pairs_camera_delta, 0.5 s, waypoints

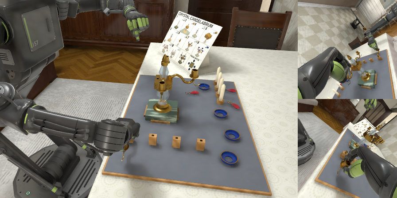R -82 142 745, 2 69 72, 14 -72 68, 16, tips 15 32 124, 24 63 125, 5 62 125, -10 43 56, -22 42 51. L -45 -258 995, 23 97 -4, -28 11 95, 0, tips 21 -44 80, 17 -46 124, 6 -43 74, -10 -40 66, -22 -39 60. Base. Camera 616, 1 -84 -54

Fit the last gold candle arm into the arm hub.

R: position x=+2 y=-8 z=-3 rotation rx=+1.0 ry=+0.0 rz=+0.1 grip=-15 thumb thumb_x=+4 thumb_y=+30 thumb_z=-14 index index_x=-3 index_y=-14 index_z=-4 middle middle_x=+0 middle_y=-13 middle_z=-6 ring ring_x=+0 ring_y=-1 ring_z=+1 little little_x=+1 little_y=-1 little_z=+1 | L: position x=+0 y=+0 z=+0 thumb thumb_x=+1 thumb_y=-1 thumb_z=+1 index index_x=-1 index_y=-1 index_z=+1 middle middle_x=+0 middle_y=+0 middle_z=+0 ring ring_x=+0 ring_y=+0 ring_z=+0 little little_x=+0 little_y=+0 little_z=+0 | base forward=+0 left=+0 turn_left=+0.0
